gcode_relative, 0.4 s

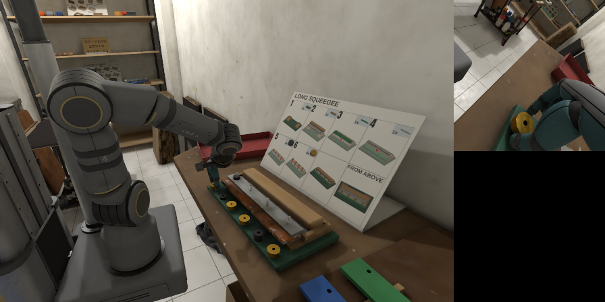R 305 109 882, 0 0 -100, -7 100 0, 15, tips 12 20 105, 12 57 106, 6 37 53. Base. Camera 176 -522 1280, 24 88 -40, 96 -29 -5

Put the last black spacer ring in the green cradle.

G91 G1 X8.2 Y-1.7 Z34.0 A0.5 B-0.1 C-2.5 S24.2
M100 (thumb) 0.9 -4.8 0.0
M100 (index) 0.0 6.7 -0.1
M100 (middle) 0.0 0.0 5.2
